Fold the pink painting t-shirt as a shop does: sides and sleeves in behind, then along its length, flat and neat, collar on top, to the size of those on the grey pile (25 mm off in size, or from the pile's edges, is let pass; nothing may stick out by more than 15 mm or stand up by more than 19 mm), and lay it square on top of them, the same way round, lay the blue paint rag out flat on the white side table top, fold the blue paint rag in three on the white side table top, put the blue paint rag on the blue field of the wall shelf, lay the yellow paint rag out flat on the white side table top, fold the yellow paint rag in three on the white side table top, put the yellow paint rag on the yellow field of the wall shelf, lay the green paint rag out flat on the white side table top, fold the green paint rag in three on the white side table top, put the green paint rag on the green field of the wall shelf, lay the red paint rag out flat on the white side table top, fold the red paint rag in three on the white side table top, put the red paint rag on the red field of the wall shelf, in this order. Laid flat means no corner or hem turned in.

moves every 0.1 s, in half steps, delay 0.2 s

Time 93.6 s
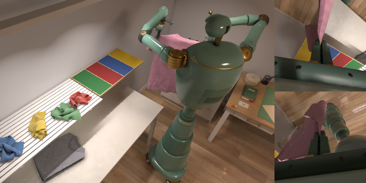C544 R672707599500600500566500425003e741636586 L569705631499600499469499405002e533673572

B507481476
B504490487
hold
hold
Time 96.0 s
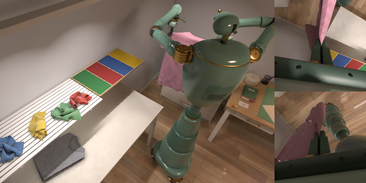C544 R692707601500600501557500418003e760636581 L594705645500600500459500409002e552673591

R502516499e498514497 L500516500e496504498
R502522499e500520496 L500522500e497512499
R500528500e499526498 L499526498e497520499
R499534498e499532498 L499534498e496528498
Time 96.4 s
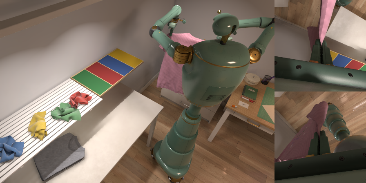C544 R692709601500600501557500418003e760638581 L594708645500600500459499409002e552674591

R499540498e499536498 L499540498e497532499
R501546497e499540498 L499546498e497536499
R502550499e498542501 L500550500e497540499
R502550499e499542503 L500550500e497542499
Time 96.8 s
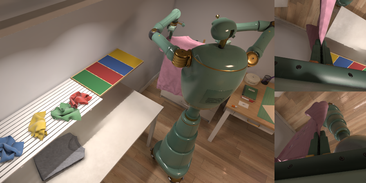C544 R692717601500600501557500418003e759645580 L594715645500600500459499409002e551680590

R499542498e500538500 L500542500e497538499
R499540498e499538498 L501540497e498538501
R501540497e499540498 L501540497e498538501
R502542499e502542499 L499542498e498538501
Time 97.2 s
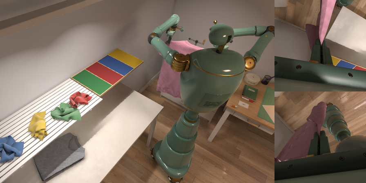C544 R692728601500600501557500418003e759654581 L594726645500600500459500409002e550689590

R502542499e500540500 L500540500e498538501
R500540500e500538500 L500540500e498538501
R500542500e498540501 L500542500e498540501
R501540497e500540500 L499540498e498540501
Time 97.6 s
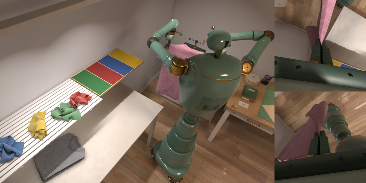C544 R692737601500600501557500418003e759663581 L594736645500600500459500409002e550698590

R501542497e500540500 L499542498e498540501
R500540500e500540500 L500540500e498538501
R500542500e501542502 L500542500e498540501
R500540500e501540502 L499540498e497538502
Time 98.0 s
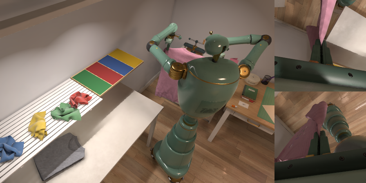C544 R692747601500600501557500418003e759671581 L594745645500600500459500409002e550706590

R501538497e500538500 L499538498e497538502
R501540497e501540502 L499540498e497540502
R500542500e499540503 L500542500e498538504
R500544500e499540503 L500544500e498540504
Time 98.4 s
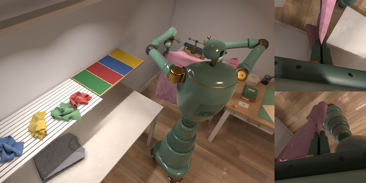C544 R692756601500600501557500418003e759680581 L594754645500600500459500409002e549715591

R502540499e501540502 L500540500e498540504
R501538497e501540502 L499538498e498538504
R501540497e499540503 L499540498498500501500e498540504
R500540500e499538503 L500540500e498538504
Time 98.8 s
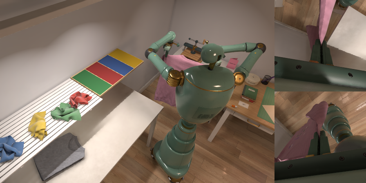C544 R692765601500600501557500418003e759689582 L594764645500600500459500409002e548724591

R500542500e500540504 L500542500e495540503
R500542500e500540504 L500542500e494540501
R501542497e500540504 L499542498e493540504
R501540497e500540504 L499540498e493540504
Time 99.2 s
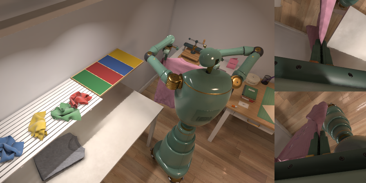C544 R692775601500600501557500418003e759698582 L594773645499600499459499409002e548733592

R500538500e500538504 L500538500e493538504
R500538500e500538504 L500540500e493538504
R502542499e500540504 L500542500e493540504
R501542497e500540504 L499540498e493540504
